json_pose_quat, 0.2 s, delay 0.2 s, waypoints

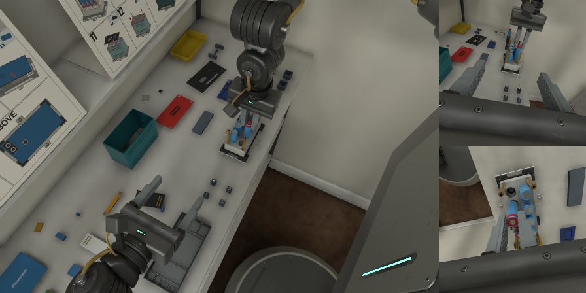R 413 -212 959, 0 0 -100, 99 13 0, 17. L 420 60 1037, 9 -97 -20, -100 -10 0, 82. Base. Camera 239 205 1585, 27 -43 -86, -83 -56 2
{"right": {"position": [0.413, -0.212, 0.959], "rotation": [0.001, -0.661, -0.751, 0.000], "gripper": 0.017}, "left": {"position": [0.420, 0.060, 1.037], "rotation": [0.425, 0.575, -0.520, 0.467], "gripper": 0.082}, "base": [0.000, 0.000, 0.000]}

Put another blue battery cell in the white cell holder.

{"right": {"position": [0.413, -0.212, 0.956], "rotation": [0.001, -0.661, -0.751, 0.003], "gripper": 0.009}, "left": {"position": [0.420, 0.060, 1.038], "rotation": [0.427, 0.573, -0.518, 0.471]}, "base": [0.000, 0.000, 0.001]}
